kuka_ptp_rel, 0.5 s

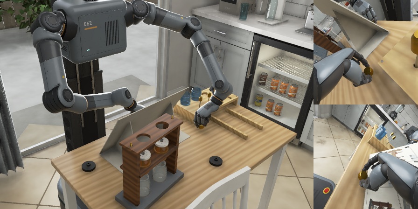R joints 43 24 -110 106 2 -39 48, 219 133 39, 0 0 -100, 14 99 0, 14, tips 17 25 123, 25 66 125, 6 45 64, -14 43 57. L joints 36 69 -70 77 126 -59 -110, 432 369 40, 0 0 -100, 19 98 0, 13, tips 17 -25 123, 25 -65 125, 6 -45 64, -14 -43 57. Torso joints 733. Base. Camera 1259 -703 937, -64 58 -51, 66 75 3

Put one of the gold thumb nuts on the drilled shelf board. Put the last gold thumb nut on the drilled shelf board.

R: PTP_REL {A1 0.62, A2 0.38, A3 0.16, A4 1.37, A5 0.56, A6 -0.81, A7 -0.08}
R: GRIP(0.0)
R: SET_thumb({thumb_x 1.1, thumb_y 4.3, thumb_z -2.0})
R: SET_index({index_x 0.0, index_y -4.5, index_z -2.3})
R: SET_ring({ring_x -0.1, ring_y -0.1, ring_z -1.0})
L: PTP_REL {A1 0.11, A2 1.01, A3 0.13, A4 1.55, A5 -0.07, A6 0.13, A7 0.81}
L: GRIP(0.0)
